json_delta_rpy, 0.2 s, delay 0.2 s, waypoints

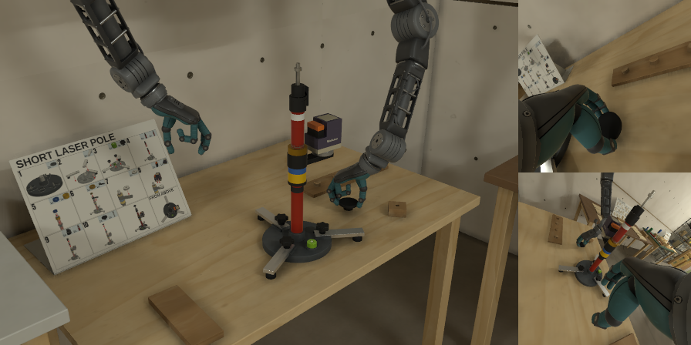R 29 -356 294, 0 0 -100, 62 78 0, 57, tips 15 11 124, 24 82 125, 7 83 125, -10 40 66. L 148 95 37, 0 0 -100, 89 45 0, 49, tips 15 -13 124, 24 -78 125, 7 -76 125, -10 -42 57. Base. Camera 1109 -988 805, -71 56 -42, 63 78 -2

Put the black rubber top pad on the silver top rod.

{"right": {"position": {"x": -0.1, "y": 0.1, "z": 0.0}, "rotation": {"roll": 0.0, "pitch": 0.1, "yaw": -0.5}, "grip": 0.58, "thumb": {"thumb_x": -0.2, "thumb_y": -0.5, "thumb_z": 0.0}, "index": {"index_x": 0.0, "index_y": 0.2, "index_z": 0.0}, "ring": {"ring_x": 0.0, "ring_y": 0.3, "ring_z": -0.2}}, "left": {"position": {"x": -1.0, "y": -0.3, "z": 3.0}, "rotation": {"roll": 0.1, "pitch": 0.3, "yaw": -0.2}, "grip": 0.35, "thumb": {"thumb_x": 1.4, "thumb_y": -14.1, "thumb_z": -1.8}, "index": {"index_x": -0.8, "index_y": 7.7, "index_z": -1.0}, "middle": {"middle_x": -0.2, "middle_y": 7.8, "middle_z": -1.8}, "ring": {"ring_x": 0.0, "ring_y": -0.6, "ring_z": -1.3}}, "base": {"forward": 0.0, "left": 0.2, "turn_left": 0.0}}
